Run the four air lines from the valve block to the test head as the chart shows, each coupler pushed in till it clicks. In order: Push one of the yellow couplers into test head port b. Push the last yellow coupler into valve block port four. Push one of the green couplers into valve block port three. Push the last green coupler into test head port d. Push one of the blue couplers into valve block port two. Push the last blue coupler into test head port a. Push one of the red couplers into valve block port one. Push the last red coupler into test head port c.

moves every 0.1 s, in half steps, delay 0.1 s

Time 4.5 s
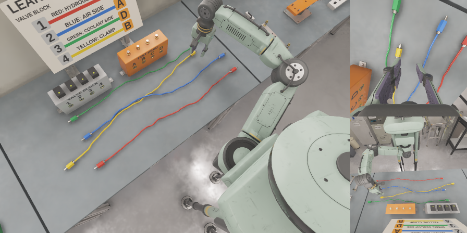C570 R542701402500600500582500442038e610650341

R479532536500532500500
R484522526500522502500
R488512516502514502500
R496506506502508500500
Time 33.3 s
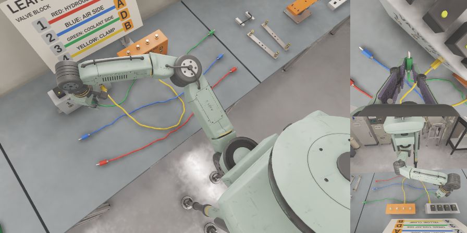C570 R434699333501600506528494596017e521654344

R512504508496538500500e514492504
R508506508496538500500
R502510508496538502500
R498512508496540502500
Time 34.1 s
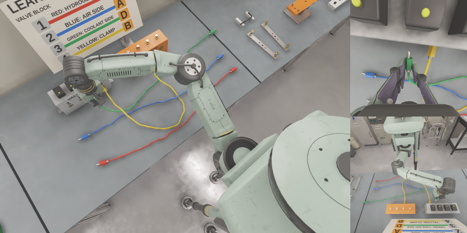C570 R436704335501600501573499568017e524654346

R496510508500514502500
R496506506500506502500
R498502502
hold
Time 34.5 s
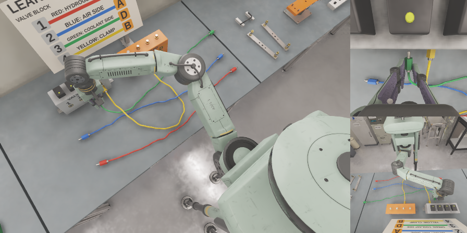C570 R435706337500600500579500561017e524655346

hold
R496500506
R490502512
R486502514
R486500516
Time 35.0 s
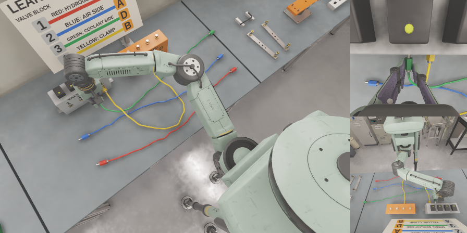C570 R433706339500600500579500561017e523655346

R488498516
R488500516
R488500518
R488502518
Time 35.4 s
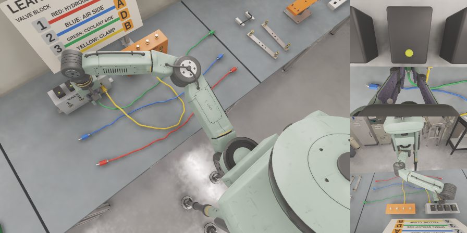C570 R431706342500600499579500561017e521657345

R488502518
R490502516
R492502512
R494502510
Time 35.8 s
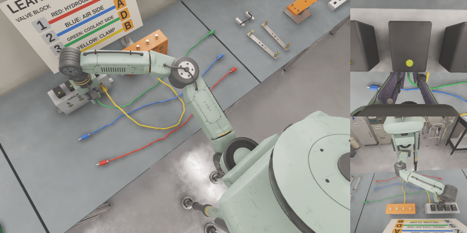C570 R430706343501600499579500561017e519657344

R496502506
R500500502e508490502
R502500500
hold
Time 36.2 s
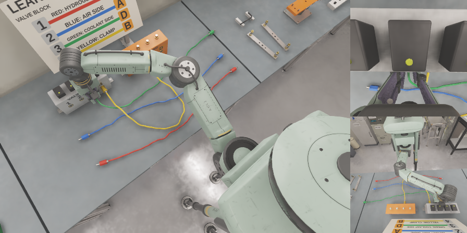C570 R430706343500600499579501561017e520656344

hold
R500500502502500500516
hold
hold
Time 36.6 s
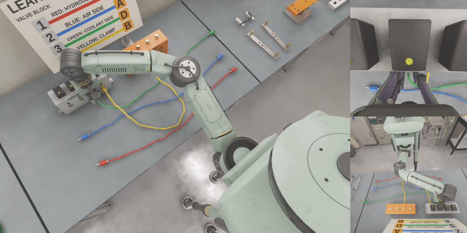C570 R430706343500600500579500561019e520656344

hold
R500500498
hold
hold
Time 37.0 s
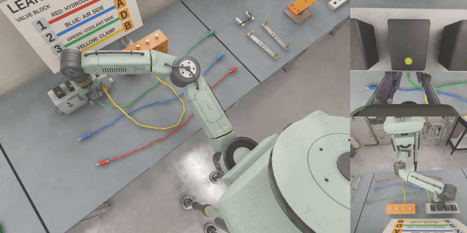C570 R430706343500600500579500561033e520656344

R502492498500502500500
R506482494
R520472488500506500500
R536466485500512500505
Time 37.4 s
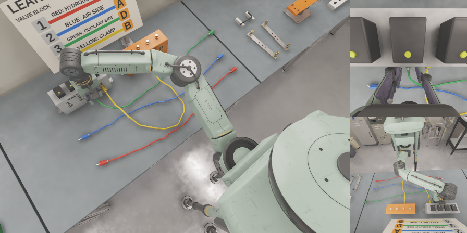C570 R432703341500600500580500559033e522654345

R558468497500520500500
R572478515498524498500e568474521
R583488539498526498500e582478525
R589498559498528498500e588490527
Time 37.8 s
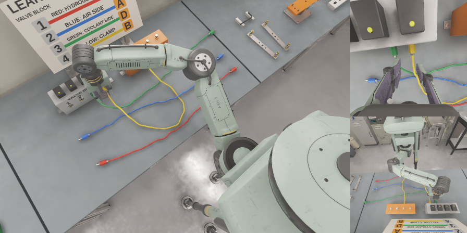C570 R447697344500600501589500545038e536649349

R593502567498528500500e592496525
R593502567500528500500e594496519
R595502569500528498500e590496513
R591500569500528498500e584496507
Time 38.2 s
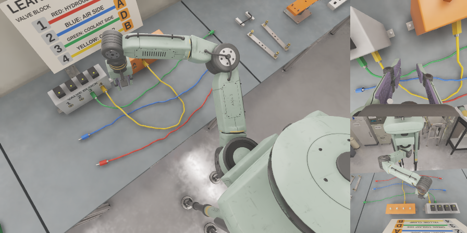C570 R467698358499600500597500526038e556648353

R589500571500530498500e580498503
R585498565498528498500e574498499
R589498565498528498500e572500495
R593500567500528500500e574502493
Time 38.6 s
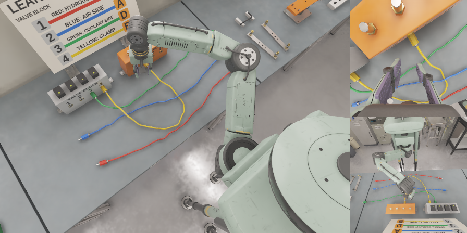C570 R486697373500600500600500504038e574648353

R589502565500526500500e566502491
R589502567500528498500e560502489
R591500569500528498500e556502487
R591500571500528498500e550502487
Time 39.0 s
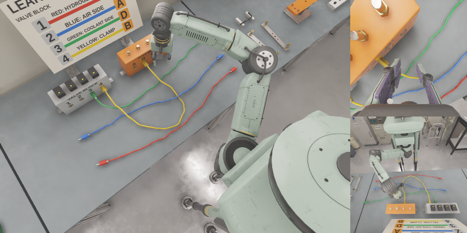C570 R506698388500600500599500483038e588649351

R585502571500528500500e540504489
R579504573502528500500e532508492
R577506575502528498500e522510496
R579508575500528498500e516510498
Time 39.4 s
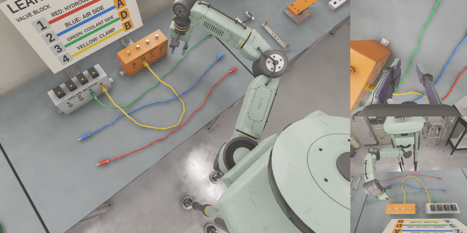C570 R524698404500600500593500463038e595650349

R579508577500526500500e512510500
R583508583502528500500e504510504
R581506581502528498500
R581508581502528498500
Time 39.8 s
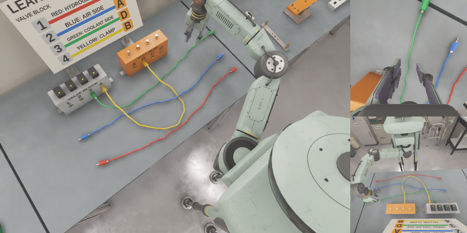C570 R542700421500600499583500444038e596653350

R577514579502526500500
R573522573502526500500e476520516
R563526561502526498500e472518516
R551526549502522498500e474522514
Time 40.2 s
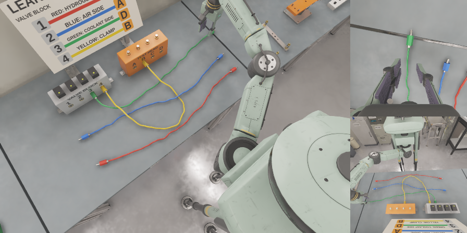C570 R558704436500600499570500429038e591658354

R535520538502516498500e474518512
R520512526502510498500e476510510
R506506514
hold
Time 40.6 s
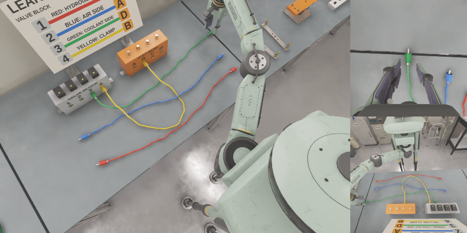C570 R563707442500600499564499423038e586661356

hold
hold
R500510500
R500522498500502500500
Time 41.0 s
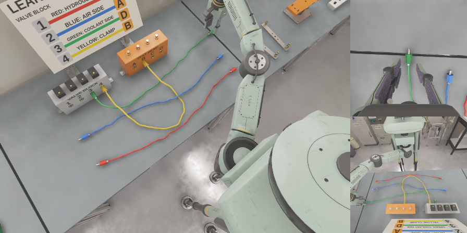C570 R563708442501600500564500423038e586661356

R502536500
R502542502500502502500
R500536502
R500522502
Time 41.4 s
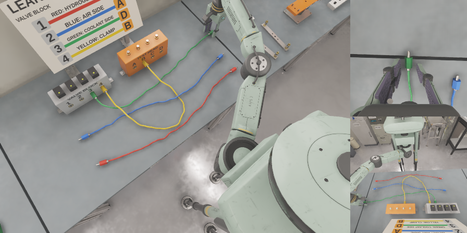C570 R563716442500600500563500422038e589665356

hold
hold
R500502500500500500490
R500502500500500500462
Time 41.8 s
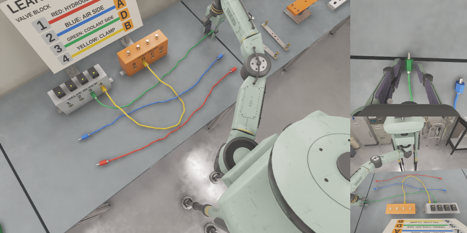C570 R563717442500600500563500422038e589666356

hold
hold
hold
R500500500
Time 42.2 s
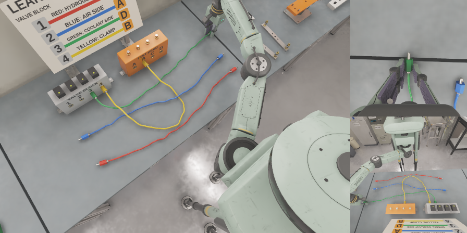C570 R563717442500600500563500422018e589666356

hold
hold
R500498500
R498490498
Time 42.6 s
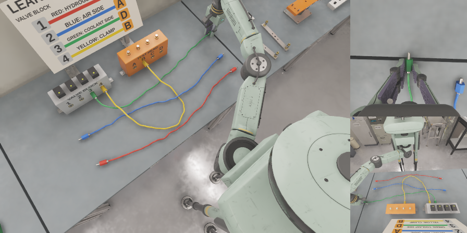C570 R563717442500600500563500422017e589666356

R494476494500498500500
R484460484500490500500e504472492
R474446472500480500500
R461440461500470500500
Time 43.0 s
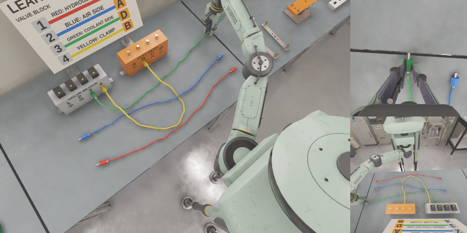C570 R560709439500600500569500427017e590661355

R453446457500466500500
R461462465498472500500
R478478476498482500500
R490492488
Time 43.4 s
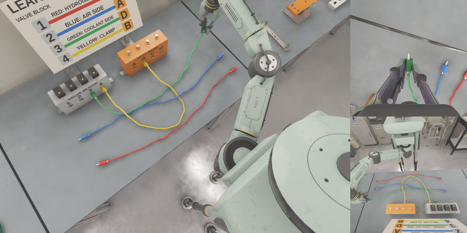C570 R552700431500600500582500442017e593656352

hold
hold
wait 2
R494498496500496500500
R488498490500490500500e502492496
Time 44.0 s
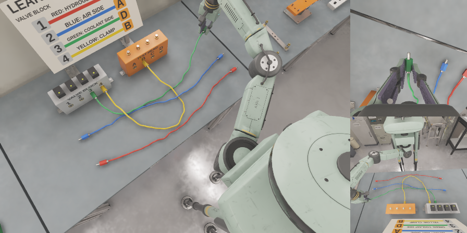C570 R552700431500600500582500443017e593656352

R476500478500482500500e508490492
R466500466500476500500
R457496453500468500500
R451492445498462500500
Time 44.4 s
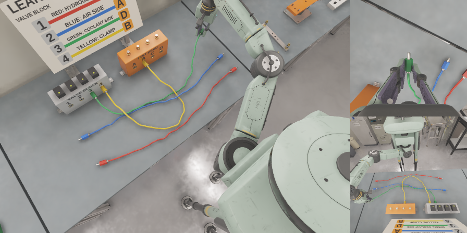C570 R546700425500600501590500456017e596654351

R447494445498460500500e508492494
R449500449498462500500e502492496
R449500449498462502500e502496498
R449498447498460502500e500498498
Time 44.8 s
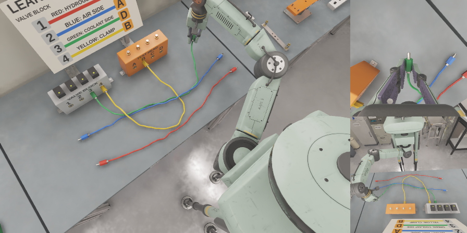C570 R535699414501600500599500484017e597653350

R447498445500460500500
R445502447500460500500
R445504451498462500500
R447504453498462500500e484500506
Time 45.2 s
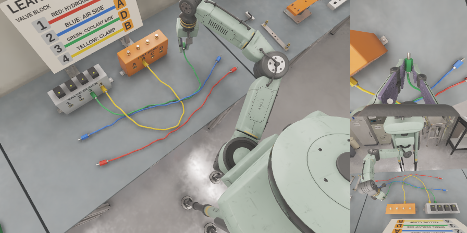C570 R525699403500600501599500511017e596653350

R449504453498460500500e484500506
R455508461500462500500e484506508
R462516473500462502500e484512510
R470520484498464502500
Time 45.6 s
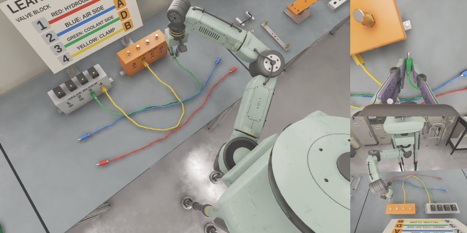C570 R513701393500600501591499542017e592654352

R478522496498470500500
R486522506500478500500
R490516508500488500500
R496508506500496500500
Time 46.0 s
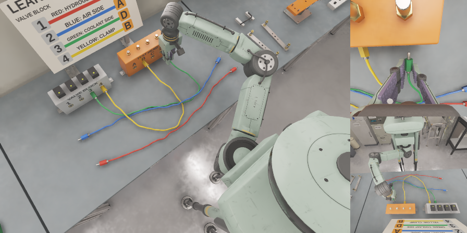C570 R509706393500600500580500560017e589658354

R498502502
hold
hold
hold
R496502506502498500500
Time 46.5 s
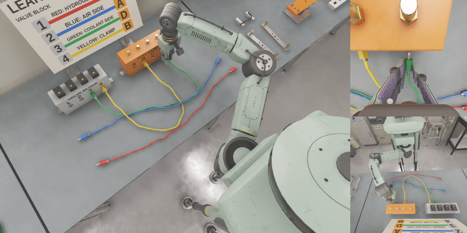C570 R508706393500600500580500560017e589658354

R492504512502496500500
R488504516
R488502516
R486500518
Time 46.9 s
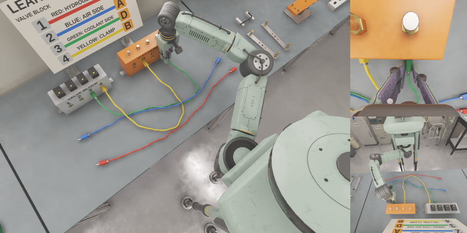C570 R506707396500600500579500562017e585659355

R486500516
R486500516
R488500516e484496502
R488500514e488494500
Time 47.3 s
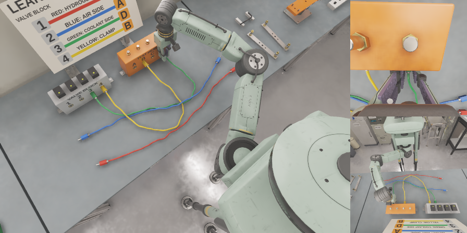C570 R504706398501600500579500562017e582659356

R490500512
hold
hold
R498500504
R502500498
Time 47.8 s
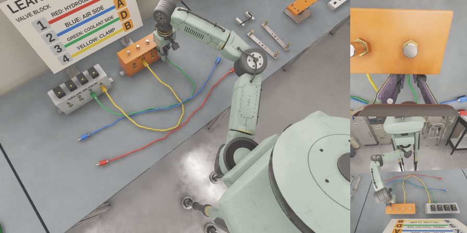C570 R503706399501600499579500562017e581658356

R502500498
R502500498
hold
hold
R502500498500500500516
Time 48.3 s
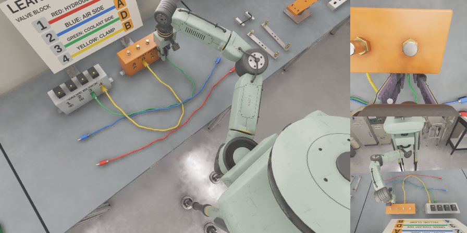C570 R503707399500600501579500562017e582658356

hold
hold
hold
hold
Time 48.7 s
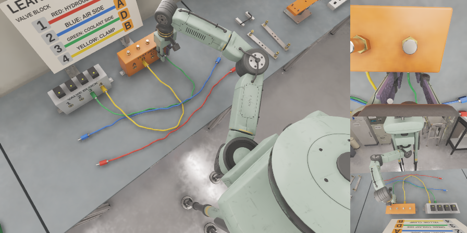C570 R504707399500600501579500562033e583658356

hold
R502496498
R504488496
R506480488500496500500
R508474478500490500500
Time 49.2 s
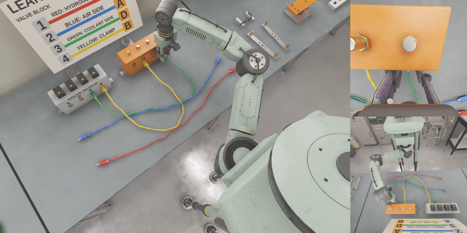C570 R504705398500600501579500562033e583657355

R501472464500484500505
R491474450498478500500e508482492
R473478436498472500500
R455488427500470500500
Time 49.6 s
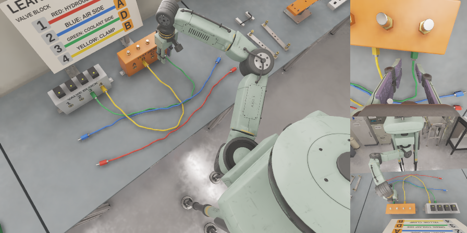C570 R504699389500600500569500572038e585654354

R437496421500468500500e464494507
R425500421498466498500e448492507
R419500419498466500500e438494507
R421502415500466500500e438500507
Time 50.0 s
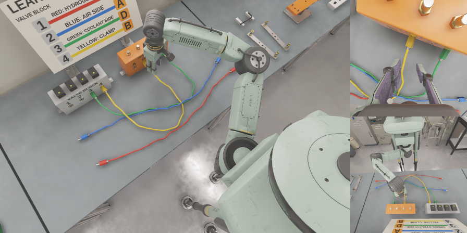C570 R489698372500600500549500587038e575653355

R425504417500466500500e436502505
R421506413500466500500e426500501
R419508415498466500500e422500497
R419508415498466502500
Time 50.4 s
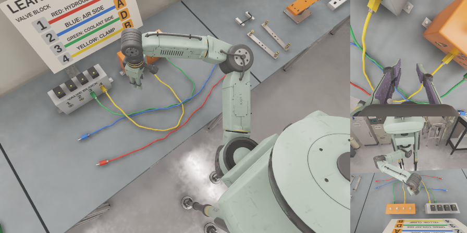C570 R475699356500600501529499596038e564653356

R423508419500468502500
R425506421500468502500e418502485
R423504421500466500500e414500479
R425498423500466500500e414500473
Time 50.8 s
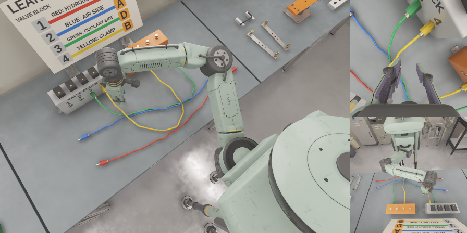C570 R458701338500600500504500600038e545654354

R423500423500466502500e414504469
R425502423500466502500e417508465
R425508419500466502500e415510459
R429516423500468502500e421512457
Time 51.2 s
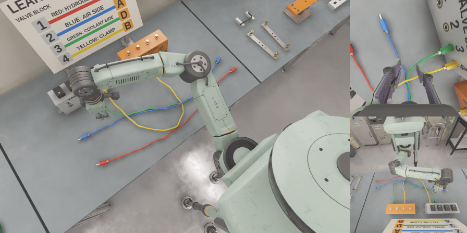C570 R439701319500600500475500597038e522655345

R435522431500470502500e429516459
R449524447500476502500e446516467
R461522461500480502500e460514475
R476516476500488502500e476510484
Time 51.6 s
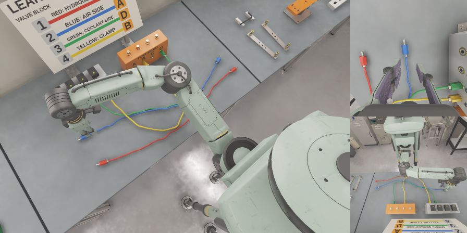C570 R426705305500600500456500590038e509658337

R486510488500494500500
R496504496
hold
hold
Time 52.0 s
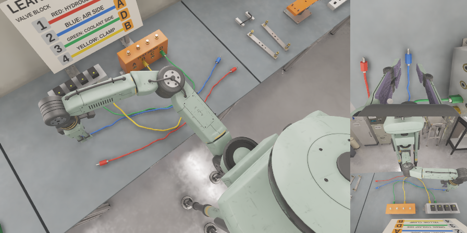C570 R423707303500600501452500588038e507659335

hold
R498510500
R498522500
R500534500498498500500
